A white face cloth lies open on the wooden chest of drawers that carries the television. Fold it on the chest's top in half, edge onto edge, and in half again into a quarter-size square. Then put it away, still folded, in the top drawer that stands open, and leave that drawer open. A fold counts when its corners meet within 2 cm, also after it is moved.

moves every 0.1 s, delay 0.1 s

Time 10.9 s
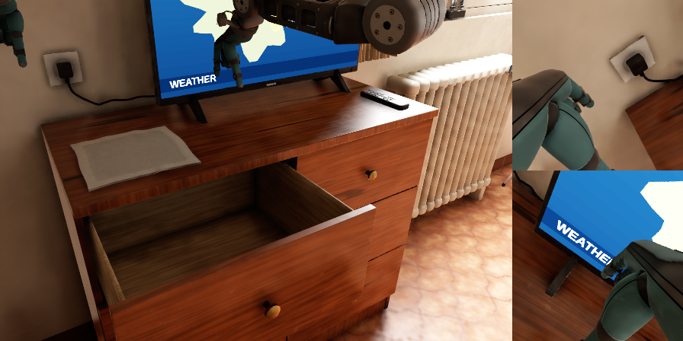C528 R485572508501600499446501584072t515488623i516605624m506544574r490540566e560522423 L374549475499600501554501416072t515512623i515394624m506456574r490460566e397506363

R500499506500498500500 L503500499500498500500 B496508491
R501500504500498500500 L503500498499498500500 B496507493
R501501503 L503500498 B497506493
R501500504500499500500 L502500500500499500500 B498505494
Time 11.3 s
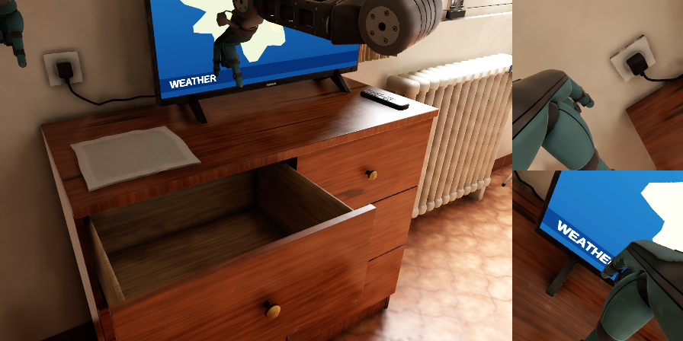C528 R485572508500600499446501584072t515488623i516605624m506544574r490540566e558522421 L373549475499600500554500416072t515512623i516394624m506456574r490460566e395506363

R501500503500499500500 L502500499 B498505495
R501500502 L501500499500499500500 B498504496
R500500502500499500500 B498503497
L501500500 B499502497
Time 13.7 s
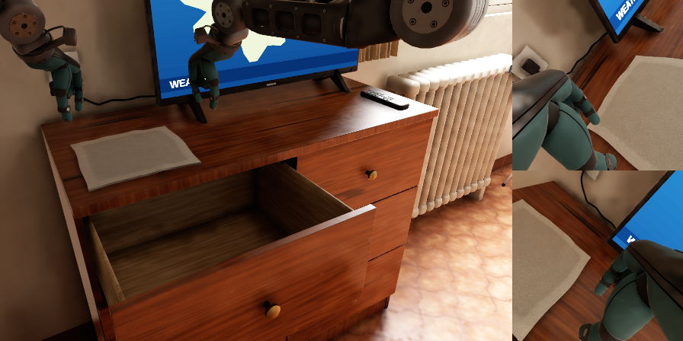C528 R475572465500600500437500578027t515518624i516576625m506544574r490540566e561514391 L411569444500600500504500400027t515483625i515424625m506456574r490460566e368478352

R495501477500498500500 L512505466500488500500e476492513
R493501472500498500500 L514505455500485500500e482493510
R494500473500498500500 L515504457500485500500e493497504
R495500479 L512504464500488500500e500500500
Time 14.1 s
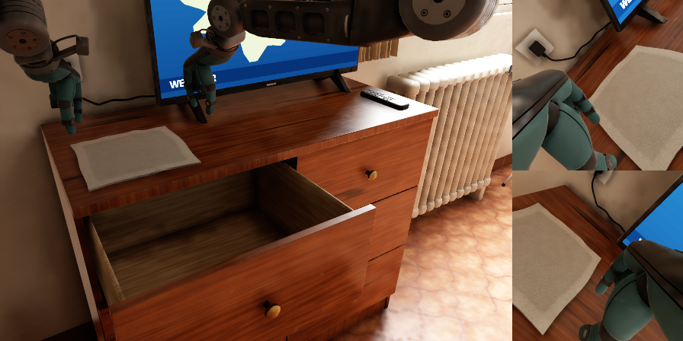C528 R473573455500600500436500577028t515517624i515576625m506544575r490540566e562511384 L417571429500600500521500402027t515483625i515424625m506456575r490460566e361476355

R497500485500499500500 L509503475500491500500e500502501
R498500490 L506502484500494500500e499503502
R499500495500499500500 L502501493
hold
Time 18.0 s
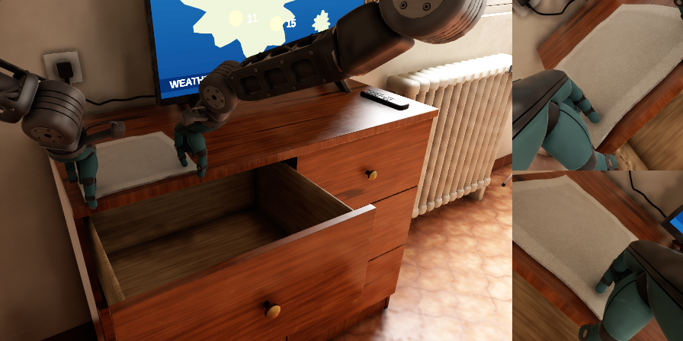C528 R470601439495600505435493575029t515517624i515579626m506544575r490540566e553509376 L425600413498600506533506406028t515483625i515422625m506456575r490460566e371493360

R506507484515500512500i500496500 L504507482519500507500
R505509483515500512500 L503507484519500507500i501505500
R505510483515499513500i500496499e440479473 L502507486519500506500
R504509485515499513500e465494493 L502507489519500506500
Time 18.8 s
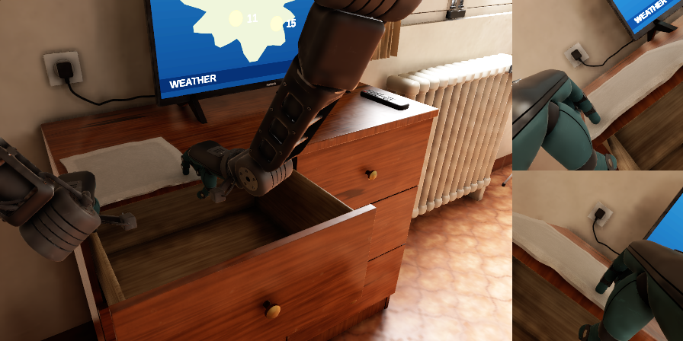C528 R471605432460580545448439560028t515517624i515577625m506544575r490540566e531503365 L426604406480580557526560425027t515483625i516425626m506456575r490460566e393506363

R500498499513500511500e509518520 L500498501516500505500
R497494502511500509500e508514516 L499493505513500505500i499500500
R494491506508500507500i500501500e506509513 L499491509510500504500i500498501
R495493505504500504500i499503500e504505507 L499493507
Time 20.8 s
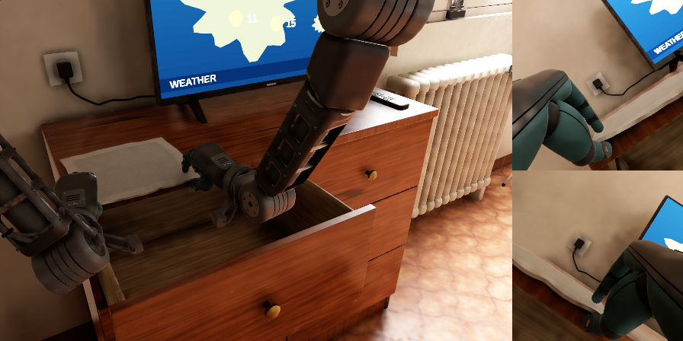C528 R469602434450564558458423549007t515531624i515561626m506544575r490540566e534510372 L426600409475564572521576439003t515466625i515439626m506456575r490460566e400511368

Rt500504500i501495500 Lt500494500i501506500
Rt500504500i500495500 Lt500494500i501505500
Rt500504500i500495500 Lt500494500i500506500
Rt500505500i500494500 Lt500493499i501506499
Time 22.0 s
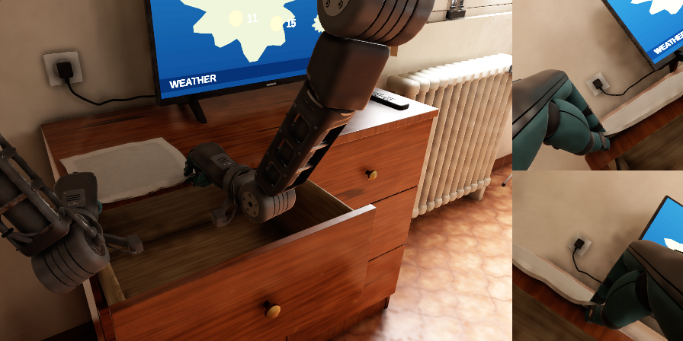C528 R469602434450564558458423549000t515538625i516552626m506544572r490540563e534510372 L426600409475564572521577439000t515460625i517448626m506456570r490460562e400511368

Rm500500497r500500497 Lm500500497r500500497
Rm500500497r500500497 Lm500500497
Rm500500497r500500497 Lm500500497r500499497
R500500501m500500497r500501497 L500499501m500500497r500499497
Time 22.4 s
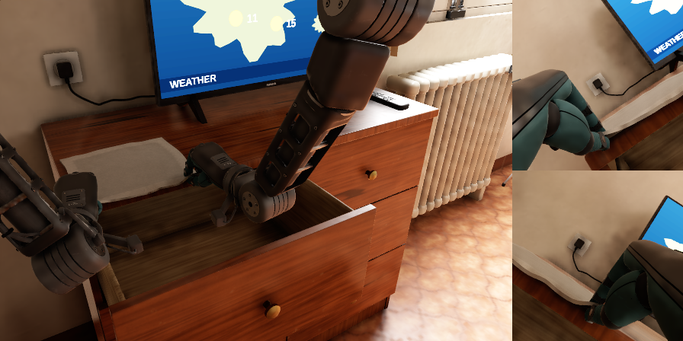C528 R469602434450564558458423549000t515538625i517552626m506544568r490540560e534510372 L426600409475564572521577439000t515460625i517448626m506456567r490459559e400511368

R498494505496500497500m500500497e507494492 L497494504496500497500m500500497
R494487509491500494500m500500497r500501498e512486484 L494488508491500494500r500499498
R491481512487500492500m500500497r500501498 L491482512487500492500m500499498
R490478516485500491500t502524490i504476489m500501498 L490479516485500491500r500499499
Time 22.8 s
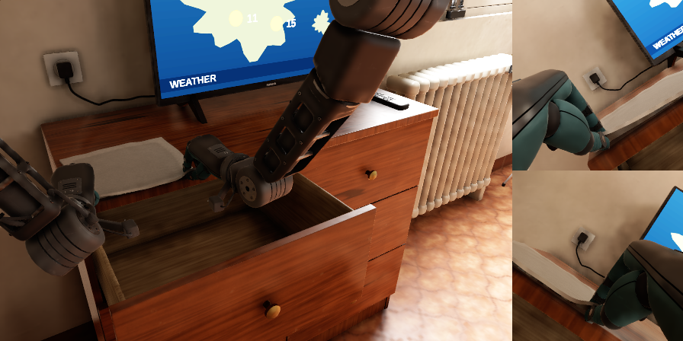C528 R467598436455574550452433557000t515538625i517552626m506544564r490542557e538505367 L424597412480574564526567431000t515459625i517448626m506456564r490458556e389505363

R490478519484500491500t502523491i504477490r500501499 L489479519484500491500r500499500
R490479518484501491500t501516494i503484494r500501499 L490479518484500490500r500499500
R489481518484501490500t501514495i502487495 L489481519485500490500
R489482519484500490500t499514495i499487495 L488482520485500490500e462478507
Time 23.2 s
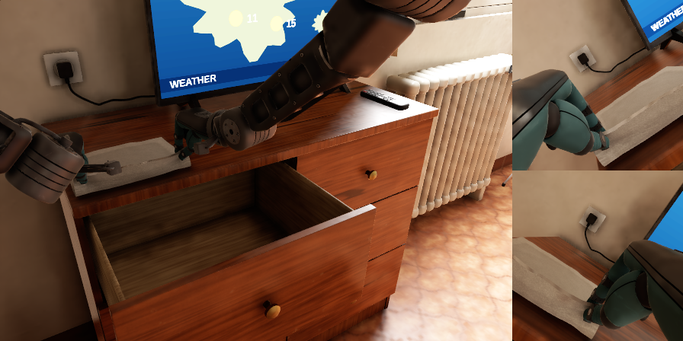C528 R463590443466589531445454570000t517537625i523549625m506545563r490543555e543501364 L420589418491589545534545418000t515459625i517448626m506455563r490457556e371493360

R489484520484500490500t499516495i496488495 L488483521485500490500e461481514
R489485521484500490500t502517495i500486495 L489484521484500490500e460483521
R488487520484500490500t503516495i502487495 L487486520484500491500e463484523
R489488520484500490500t504518495i503484494 L487488520484500491500
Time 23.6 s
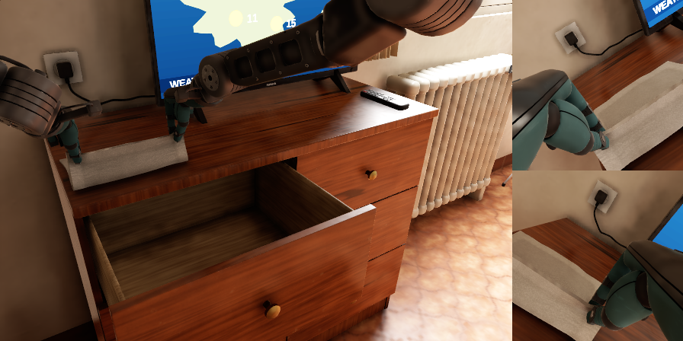C528 R458584451479597509440479578000t513537625i517551625m506545563r490543555e546508373 L416582426504597524539520410000t515459625i517448626m506455563r490457556e355486368

R490490518485500491500t504520493i503482492e494522532 L489490518486500491500
R491491515488500493500t504523492i504480491e497520533 L491492515489500493500
R496495509493500496500t504524491i504477490 L495495509493500496500
Rt504522492i503479491
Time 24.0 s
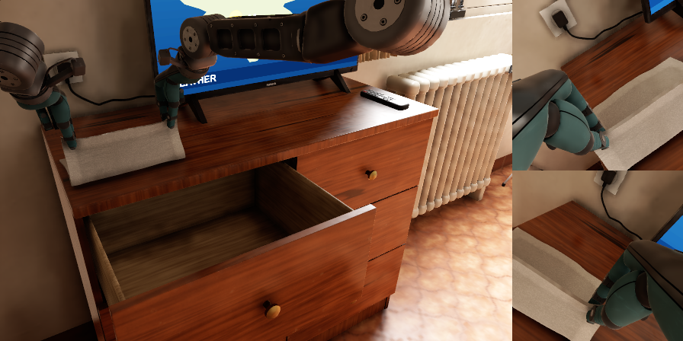C528 R455580457489599493439498580000t513538625i517551626m506545563r490543555e544516384 L412579432514599508539502408000t515458625i517448626m506455563r490457556e346481375

Rt503515495i502486494m500500499
Rt503516495
hold
hold
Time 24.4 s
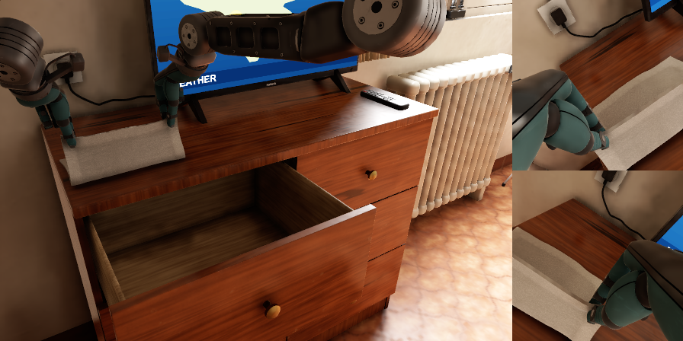C528 R455580456489599493439499580000t512539625i516552626m506545562r490543555e544516384 L412579432514599507539501408000t515458625i517448626m506455563r490457556e346480375

hold
R501501500
hold
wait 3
R497503507495500497500e497509518 L496504507495500497500
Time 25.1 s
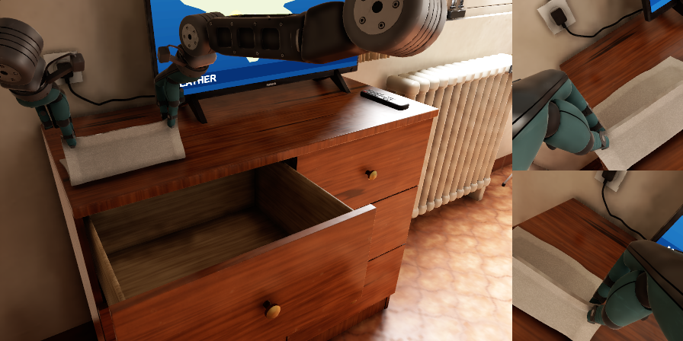C528 R455580456489599493439499580000t512539625i516552626m506545562r490543555e544516384 L413579432514599507540501408000t515458625i517448626m506455563r490457556e346481375

R493507514490500494500e492517536 L492508515490500494500
R489510523487500492500t504516495i503484494e485520548 L487510524487500492500
R489512523484499490500t504518494i504481493e480518553 L487511524484500491500
R489513522483499490500t504521493i503479491e477514556 L487512523483500490500
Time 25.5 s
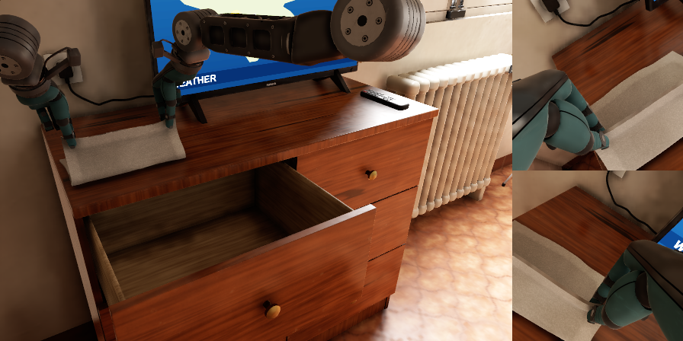C528 R453584462497598478440516579000t514538625i518552626m506545562r490543555e539523401 L409582438522597493539485409000t515458625i517448626m506455563r490457556e341480385

R488512523484500490500t503524491i503478490e477510556 L487513524483500490500
R488515523484500490500t505526490i505476489e476505560 L487515523483500490500
R487518525483500490500t505528488i505474487e470500558 L486518525484500490500
R486520527484500490500e465495554 L485520526484500490500
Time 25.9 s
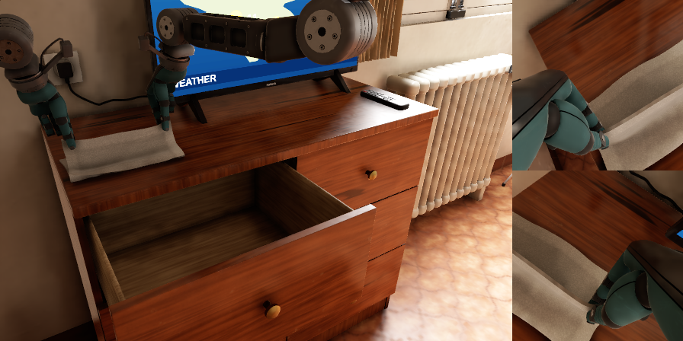C528 R449589470511589456444542571000t513538625i517550625m506545562r490543555e529525425 L405588447536589471535458416000t515458625i517448626m506455563r490457556e337480398

R486520525485500491500e465490553 L484520524485500491500
R489517519488500493500e473488545 L488517519488500493500
R493512514492500495500e480489532 L493512513491500495500
R497507506e490493516 L497507505495500497500
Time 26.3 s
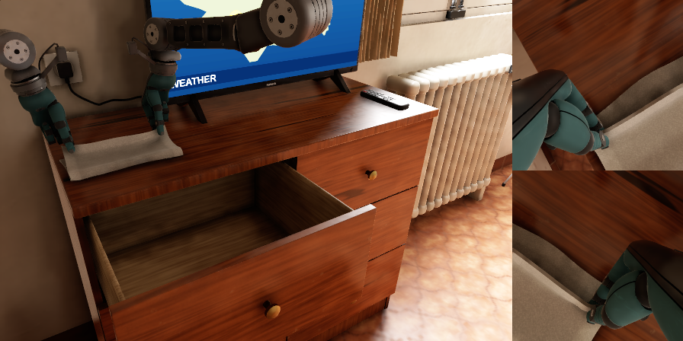C528 R443596479521577440450561561000t513538625i517550625m506545562r490543555e517521443 L400595456546577456529440426000t515458625i517448626m506455563r490457556e338485407

Re497498505
R501501500500500500500t504525491i504478490
Rt504518494i503485494
Rt503516495i502487495
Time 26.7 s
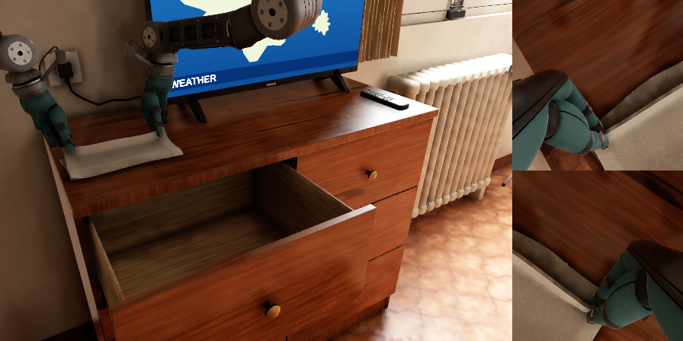C528 R443597480522575438451563560000t513538625i517550625m506545562r490543555e516521445 L399596456547575453528437427000t515458625i517448626m506455563r490457556e338485407

hold
R500499500t503510497i501493498m500500502r500500502 L500499500t502483493i503517493m500500502r500501501
R500498500t502495499i499510501m500499506r500499505e503499504 L500498500t501504498i500497499m500501506r500501505
R500498500t502482499i498523501m500497508r500496507e505499506 L499498500t501517500i499477501m500503508r500503509
R501498500t503481499i498527500m500499508r500497507e506499507 L500498500t500525500m500501509r500502508
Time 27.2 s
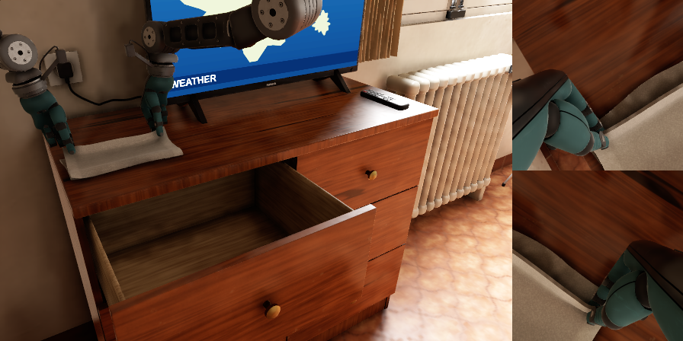C528 R443597480522576438451563560000t513535625i517552626m506544566r490542559e517520446 L399595456547575453528437427000t515461624i516446626m506456567r490458559e338485407

R500497500t501484499i499521498m500500506r500499506e505499506 L500497500t500522500i499478499m500501504r500501505
R499497500t501493499i500510498m500501504e504499506 L500497500t499511500i499492499m500500502r500500502
R499498500t500498500i500505500e504499506 L500497501i499496499m500499501
R499498500i500503500e503498507 L500498501
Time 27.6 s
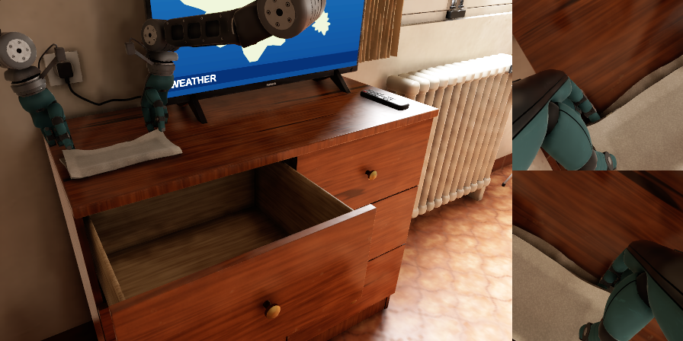C528 R443596480522576438451563560027t515517624i515576625m506543574r490540566e519520448 L399594456547575453528437427028t515483625i515423625m506458573r490460566e337484407

R499497502e502497508 L499497502i500500499m500499501
R497496504e501497509 L497496504i500501500
R495493507501500501500i500499500e502496511 L496493507501500501500
R494488510503500502500e505495514 L494489510503500502500
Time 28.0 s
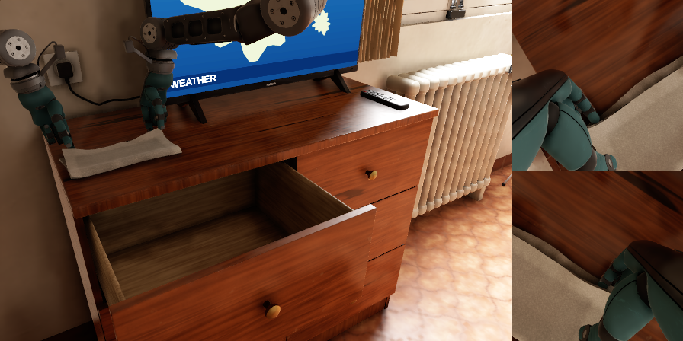C528 R442594481522576438451563560029t515517625i515578625m506543574r490540566e520519452 L398593458547575453528437427028t515483625i515423625m506456574r490460566e337483408

R494480510507500505500e516496513 L493481510507500504500
R495474508511500507500e524500506 L494474508511500507500
R500479502510500506500 L498479504511503506500
R504489496506500504500 L500490500508508503500
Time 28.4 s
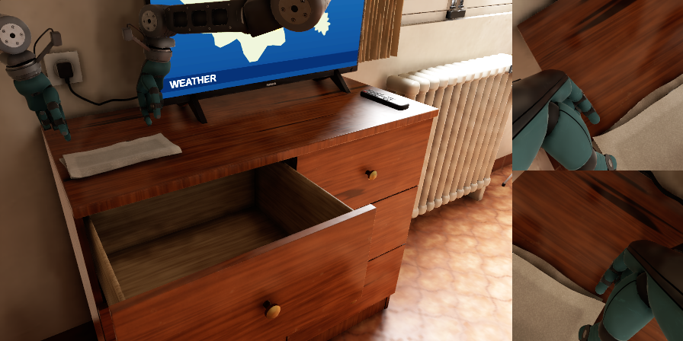C528 R440586485516584448447552567028t515517625i515577625m506543574r490540566e527518455 L396585462541583462532449421028t515483625i515423625m506456574r490460566e333476407

R508496493504499502500 L501498497506513500500
R511497492504499501500 L500499495507516500500
R514497490506499502500 L500499494508518501500
R515496488507499502500 L500499494508519501500
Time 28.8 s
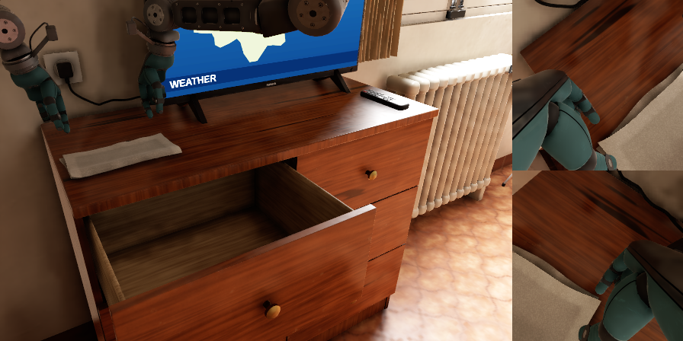C528 R443584483514588454445545570028t515517625i515577625m506543574r490540566e535520451 L395583460532588464516458411028t515483625i515423625m506456574r490460566e332473407

R517495486507499502500e525505481 L501499494508519500500
R517495486508499503500 L500498494508518500500
R518495485508499503500 L500498494508518501500
R518495485508499503500 L501499494508518501500
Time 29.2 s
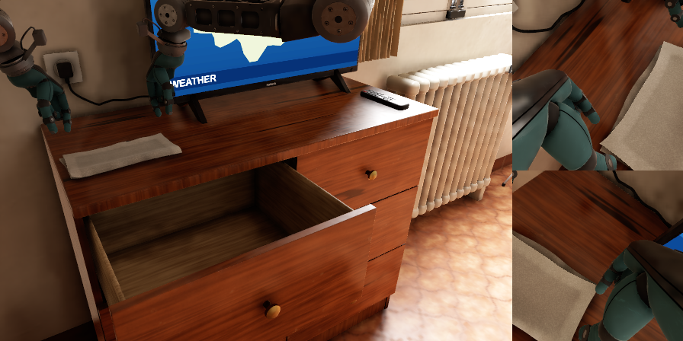C528 R450582477511593465442535574028t515517625i515577625m506543574r490540566e546521444 L395583458522592468492469405028t515483625i515423625m506456574r490460566e331469408

R518495486508500503500 L500499495508519500500
R518495486508500502500 L500499494508519500500
R517495486508499502500 L500499494508518501500
R517495485508499503500 L500499493508518501500
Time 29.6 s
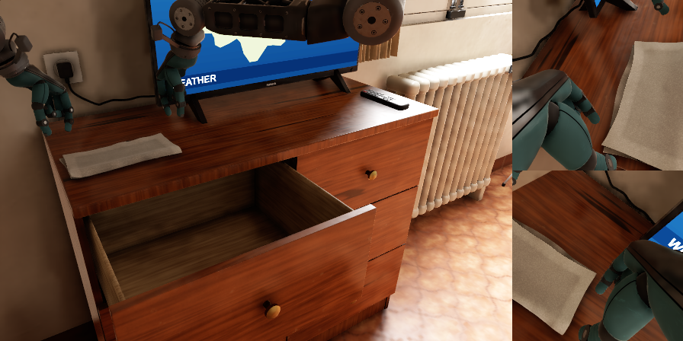C528 R458580472508597476440523577028t515517625i515577625m506543574r490540566e557520437 L395583456513596474466480408028t515483625i515423625m506456574r490460566e330466408

R518496485508499503500 L500499494508518501500
R517495487508499503500 L500499494508519501500
R516495488507499502500 L500499494508519500500
R514496488507499502500 L499499494508518500500
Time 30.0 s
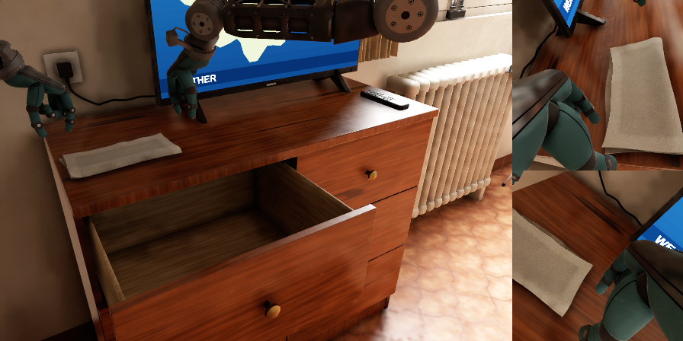C528 R465578467504599488438512578028t515517625i515577625m506543574r490540566e567517430 L395582454505598483443489419028t515483625i515423625m506456574r490460566e329464409

R512497490506499502500 L499499494508518501500
R511498491505500502500 L500498493507518501500
R509498493504500501500 L500498494507517500500
R507498494503500501500 L499499495506515500500
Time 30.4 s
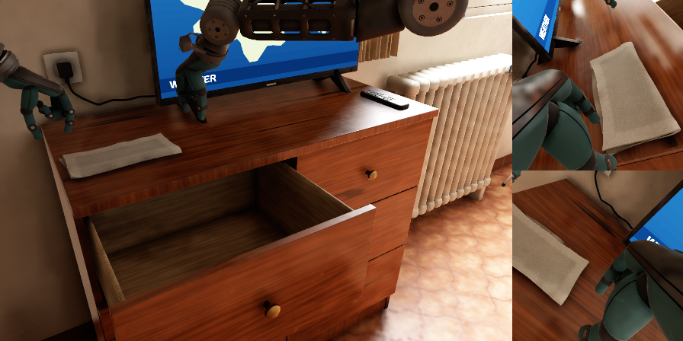C528 R470577463501600496438504578028t515517625i515577625m506543574r490540566e573514425 L394582452501600493424496436028t515483625i515423625m506456574r490460566e329462410

R506498496503499501500 L499500496505512500500
R505499497 L499500498504508501500
R503499498501500500500 L500500497
L500500498500501500500
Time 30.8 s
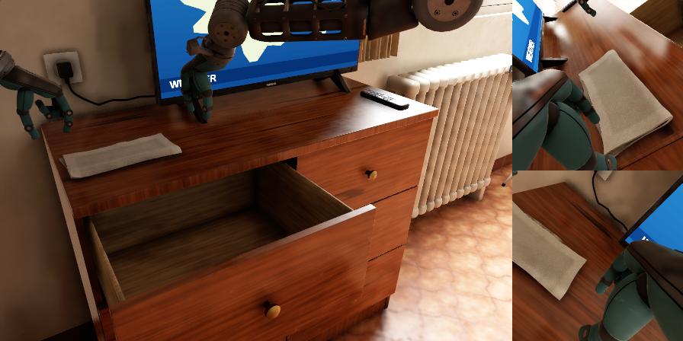C528 R472576461500600499437501577028t515517625i515577625m506543574r490540566e576513424 L394582450500600500415500448028t515483625i515423625m506456574r490460566e328461411

R500500500
hold
hold
L504505498
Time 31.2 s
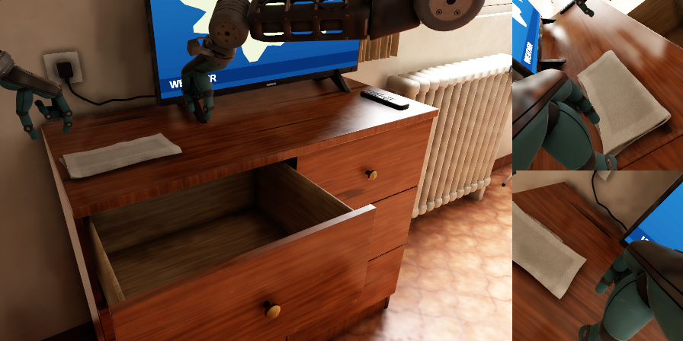C528 R472576461500600500437500578028t515517625i515577625m506543574r490540566e576513424 L394582450500600500414500448028t515483625i515423625m506456574r490460566e328461411

L508512497499500502500
L512520495498500503500
L514525496498501503500
L512527495499500502500
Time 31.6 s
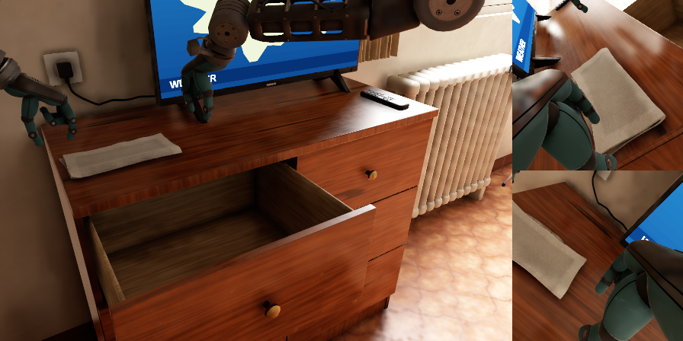C528 R472576461500600500437500578028t515517625i515577625m506543574r490540566e576513424 L397588449497600498414497448028t515483625i515423625m506456574r490460566e331469412

L509525496
L504520497500500501500
L501514500
L500507501
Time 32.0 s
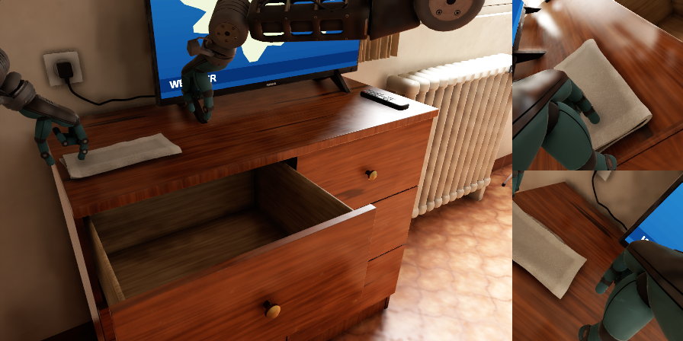C528 R472576461500600500437500578028t515517625i515577625m506543574r490540566e576513424 L400597447495600498414495449028t515483625i515423625m506456574r490460566e334477411

L500503500
L497501498
L493501496
L489503494503500495500
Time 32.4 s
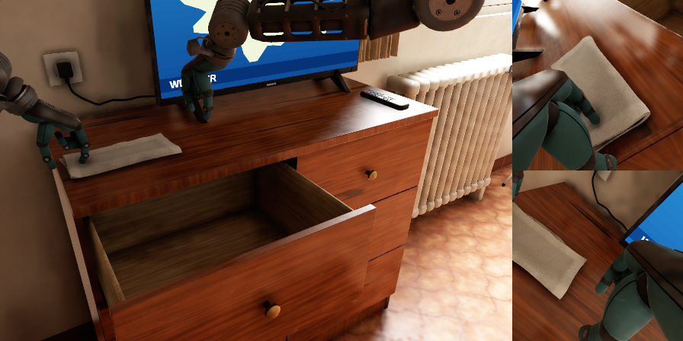C528 R472576461500600500437500578028t515517625i515577625m506543574r490540566e576513424 L400598447496600498414496449028t515483625i515423625m506456574r490460566e334477410

L486506492507500488500
L484507489509500484500
L484507489510500483500
L486507491510499483500i501504500
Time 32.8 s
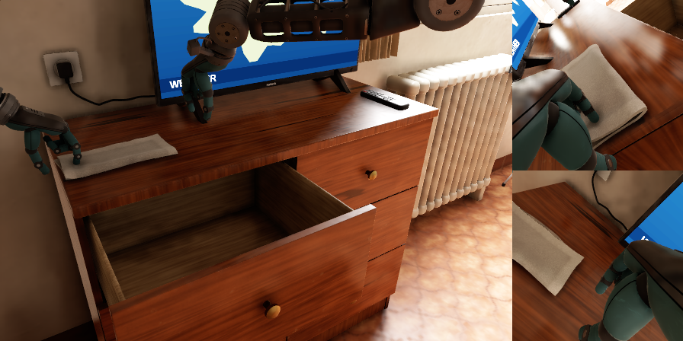C528 R472576461500600500437500578028t515517625i515577625m506543574r490540566e576513424 L396600445513599508415516449029t515483625i514421625m506456574r490460566e335478401

L488507493510499483500
L490507494511500483500i501505500
L492507496511500483500
L494507497510500483500i500505500
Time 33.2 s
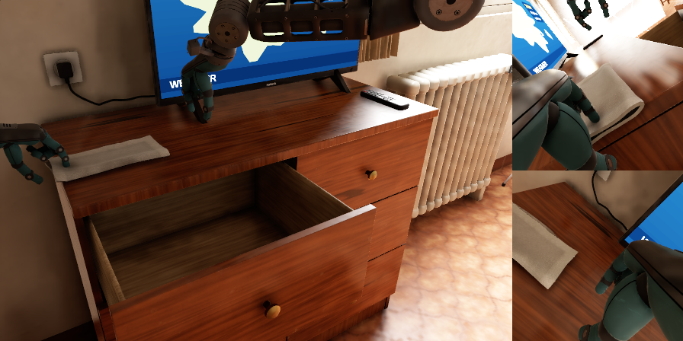C528 R472576461500600500437500578028t515517625i515577625m506543574r490540566e576513424 L392602443537590523423543454029t515483625i515422626m506456574r490460566e341487398

L496507497510500483500
L498503498510500483500
L500499500509500485500
L503494502507500488500
